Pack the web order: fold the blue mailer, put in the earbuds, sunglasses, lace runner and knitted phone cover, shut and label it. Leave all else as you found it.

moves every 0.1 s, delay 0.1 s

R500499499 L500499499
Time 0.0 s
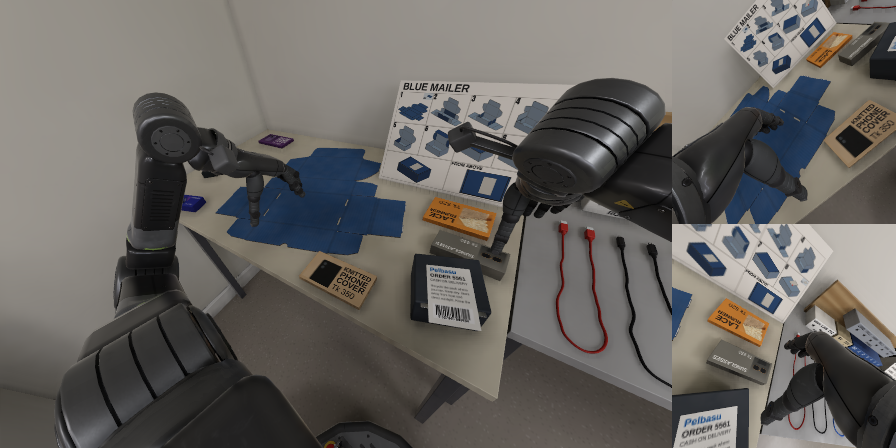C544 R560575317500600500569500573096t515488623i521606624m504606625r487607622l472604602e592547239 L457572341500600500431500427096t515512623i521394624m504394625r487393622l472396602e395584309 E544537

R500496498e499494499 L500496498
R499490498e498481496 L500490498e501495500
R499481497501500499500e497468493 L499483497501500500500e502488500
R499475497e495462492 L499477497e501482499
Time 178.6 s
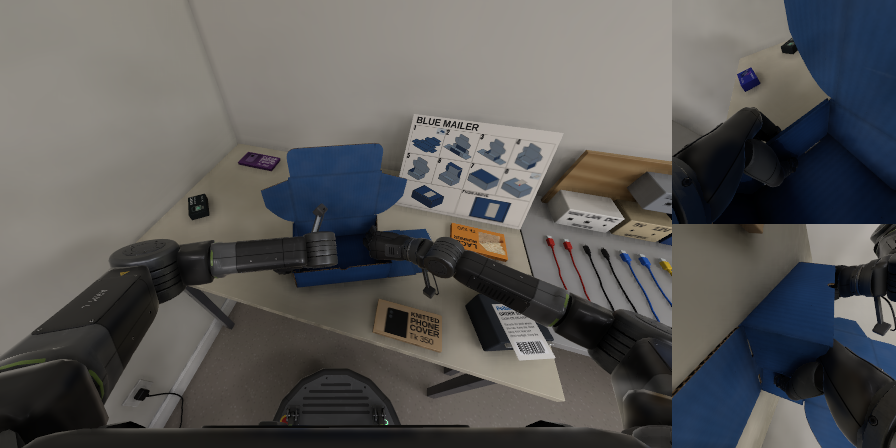C550 R524642350489557582401502486000t516539624i522551626m504550624r488548622l472549609e609596266 L463646338504594533599501486005t518473623i521452625m505456624r487453621l473451609e414591297 E500549

L500501500500495500500m500503498e504496504
L500501500e503497503
hold
hold
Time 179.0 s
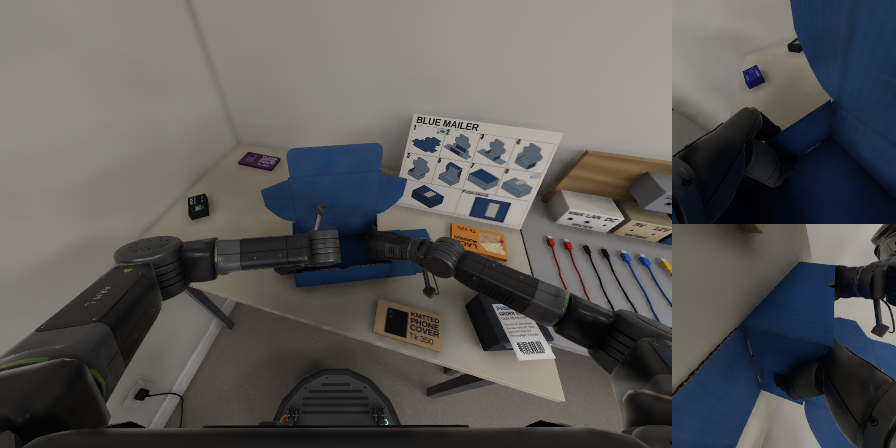C550 R524642350489557582401502486000t516539624i522551626m504550624r488548622l472549609e609596266 L463646338502594533600501492005t518473623i521452624m504455624r487453621l473451609e415590298 E500549

L500501500501500500500
L500502500503500500500
Rt497524489l502500500 L500502500505500500500t502489497i499506498
L500502500505500500500
L500502500505500500500
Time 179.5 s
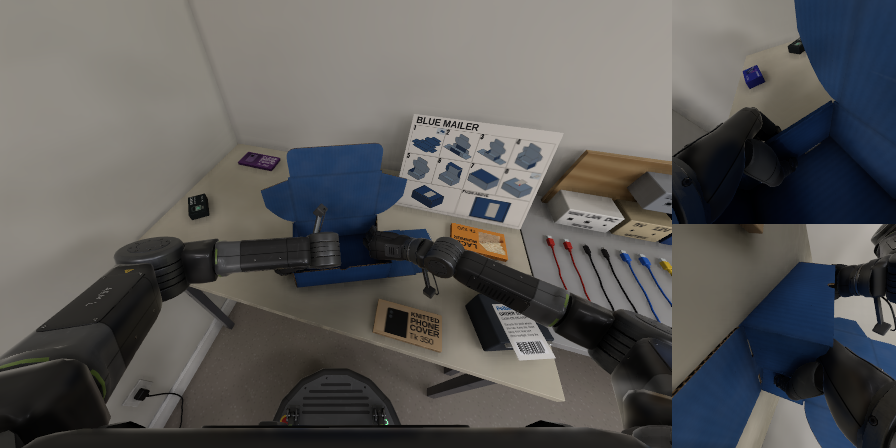C550 R524642350489557582401502486000t516539624i522551626m504550624r488548622l472549609e609596266 L464646338502593537600501492005t518473623i521452625m504455624r487453621l473451609e415591298 E500549

L500503500505500500500
hold
hold
L500504500502500500500
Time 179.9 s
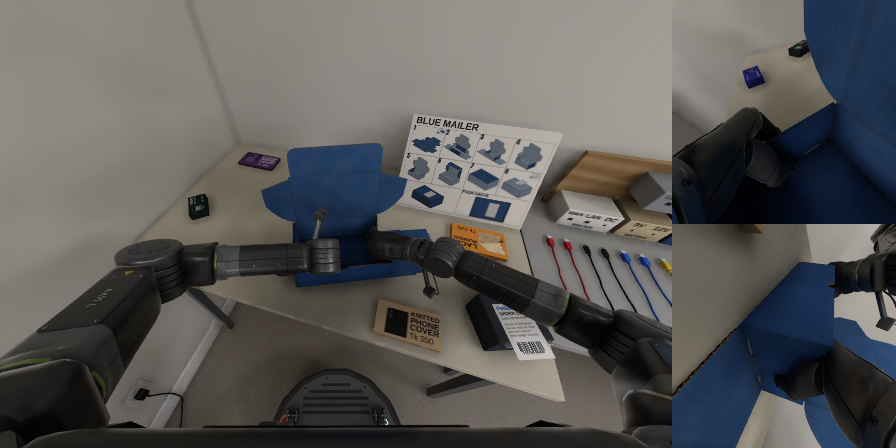C550 R524642350489557582401502486000t516539624i522551626m504550624r488548622l473549609e609596266 L464646338502591541600501492004t518473623i521452625m504455624r487453621l473451609e415592298 E500549

Rt498524489l499500500 L500505500504501500500
L500506500505501500500
L500507500505501500500
L500508500505501500500
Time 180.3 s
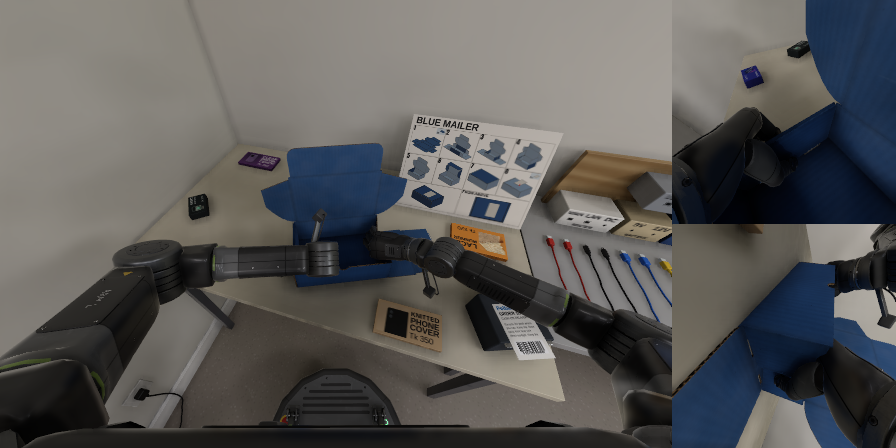C550 R524642350489557582401502486000t516539624i522551626m504550624r488548622l472549609e609596266 L464646338503590544600501491004t518473623i521452625m504455624r487454621l473451609e414592298 E500549

L500509500505501501500
Lt498490498i499510496m500503499
hold
hold
L500508501502501500500t498487497i497511495
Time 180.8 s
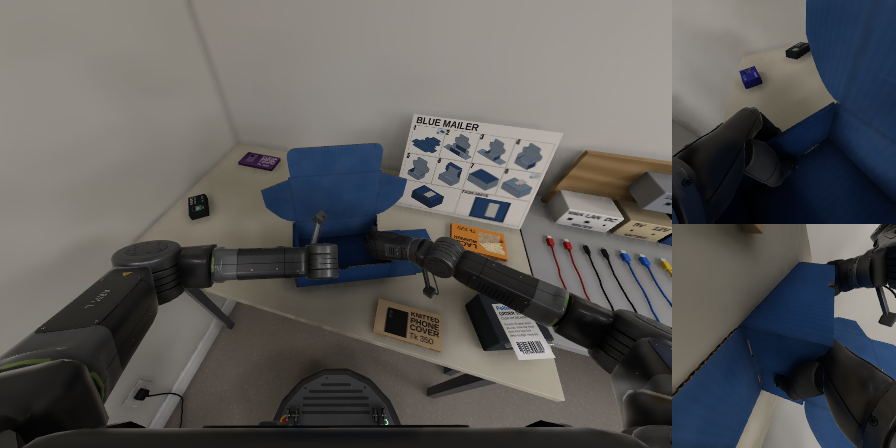C550 R524642351489557582401502486000t516539624i522551626m504550624r488548622l472549609e609596266 L464646338504589545599501489005t518473623i522452625m504455624r488454621l472451609e414592297 E500549

L500507501500502500500t499484496i497512495m501504498
L500506502499503501500t499483496i498513494
Rl502499500 L499505502497504501500
L499504502496504500500
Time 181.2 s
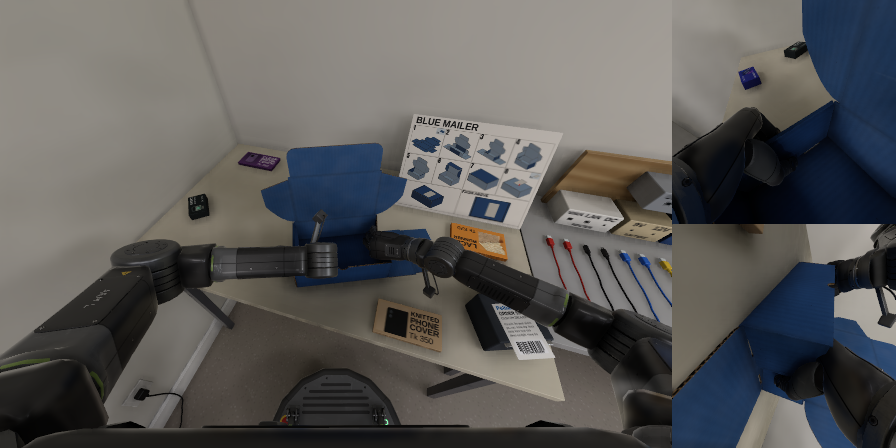C550 R524642351489557582401502486000t516539624i522551626m504550624r488548622l472549609e609596266 L464646338504590543599502487004t518472623i520452625m504455624r488454621l472451609e414591298 E500549

L499503502495504499500
Rt498524490l499499500 L499503502495503499500
L499502502494504500500
L499501501494504500500
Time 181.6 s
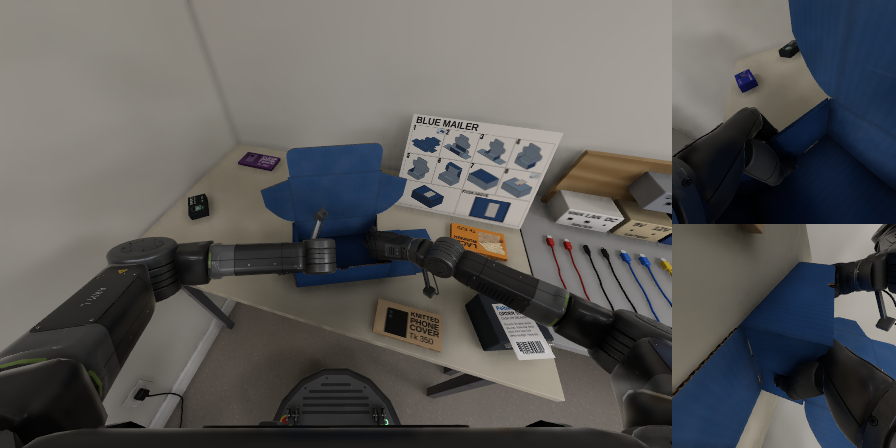C550 R524642350489557582401501486000t516539624i522551626m504550624r488548622l473549609e609596266 L463646338505593537598502483003t518472623i518453624m504456624r487453621l473451609e413590298 E500549

L499501501495503499500
L499503501497502499500
L499506500t498483495
L498508500499501499500
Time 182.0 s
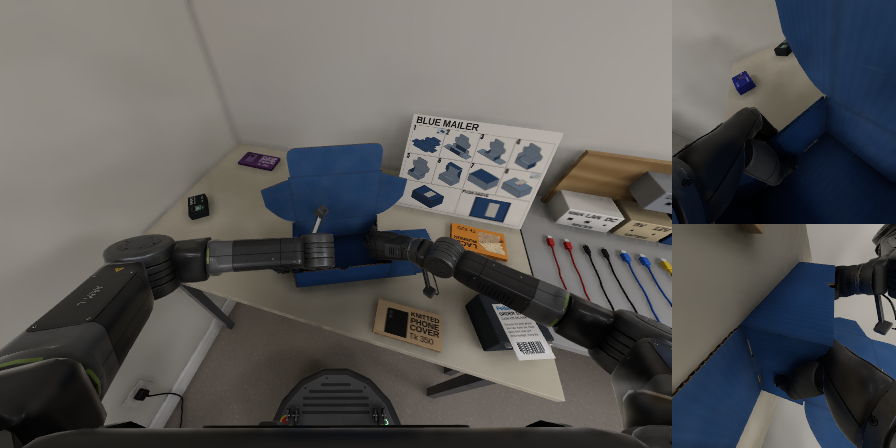C550 R524642350489557582401501486000t516538624i522551626m504550624r488548622l472549609e609596266 L463646338506595532598501479003t518473623i518453624m504456624r487453621l473451609e412589298 E500549

L498510500499501498500
L498512500
L497514500500501498500
hold
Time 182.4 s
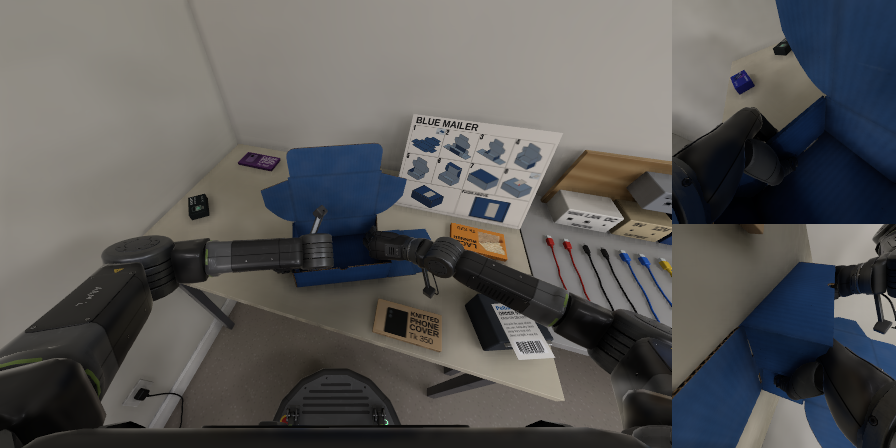C550 R524642351489557582401502486000t516538624i522551626m504550624r488548622l472549609e609596266 L463646339507594532598500479003t518472623i518453624m504456624r487453621l473451609e412589298 E500549

hold
L498509500t499488497i502510496
L500504500500500499500t500496499i501503499m500501499
Rt499524489l499500500 L500500501499499498500t500501500i499499500m500499500
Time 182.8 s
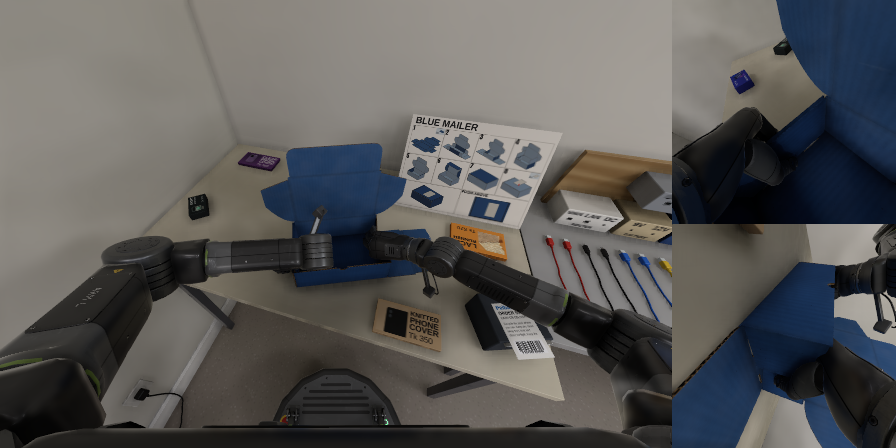C550 R524642351489557582401502486000t516538624i522551626m504550624r488548622l472549609e609596267 L463646339507594532598500479003t519473623i519453624m504456624r487453621l473451609e411589298 E500549

L500498502497498495500t499501500i498499500m500498500r500498500l500498500
L500498502496498494500t499501500i499498501m500498500r500497500l500497500e494495500
L500498502495498494500t499501500i499497501m500498500r500496500l500496500
L499497502495498494500t499503500i499491500m500493500r500492500l500494500
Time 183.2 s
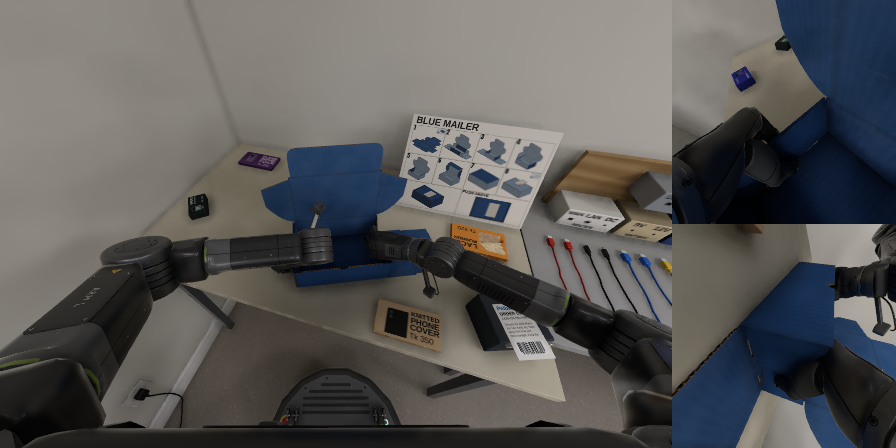C550 R524642350489557582401502486000t516539624i522551626m504550624r488548622l472549609e609596266 L464646338510595529598495482009t519476624i518451625m504454624r487452621l473449609e411589298 E500549

L499497502494498494500t498507500i500480499m500483500r500484501l499485500
L498498501494498495500t497507500i501483499m500481500r500488500l499485500
L498498501495497495500t496505500i503489500m500488500r500491500l500489500
L498499500495497495500t496501500m500495501r500494500l501495500
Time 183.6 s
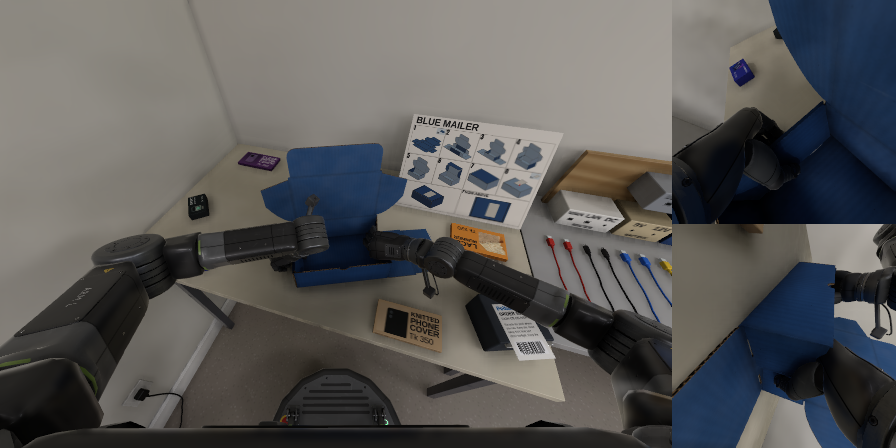C550 R524642350489557582401501486000t516539624i522551626m504550624r488548622l471549609e609596266 L464645339516596521598487486033t517484624i517435624m504438624r487438622l472436610e410588297 E500549

L498499501495498495500i502500501
L499499500496499497500t498497500
Lt499496500i501501500
Lt499495500
